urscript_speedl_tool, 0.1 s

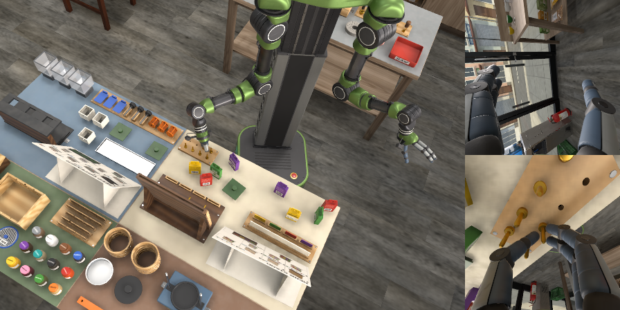R -1 1761 1033, 13 99 4, -29 0 96, 10, tips 0 -14 146, 12 14 147, -12 13 147. L 975 1542 880, 55 50 -67, -31 87 38, 126, tips 0 75 145, 12 -74 147, -12 -74 147. Base. Camera 2602, 7 87 49, 100 -8 0

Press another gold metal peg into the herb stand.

speedl(in_tool([0.000, 0.000, 0.000, 0.00, 0.00, 0.00]), a=5) # right
rq_move(255) # right
set_thumb([0.000, 0.026, 0.000]) # right
set_index([0.000, -0.026, 0.001]) # right
set_middle([0.000, -0.040, 0.001]) # right
speedl(in_tool([0.000, 0.000, 0.000, 0.00, 0.00, 0.00]), a=5) # left
rq_move(0) # left
set_thumb([0.000, 0.000, 0.000]) # left
set_index([0.000, 0.000, 0.000]) # left
set_middle([0.000, 0.000, 0.000]) # left
set_base([0.000, 0.000, 0.00])
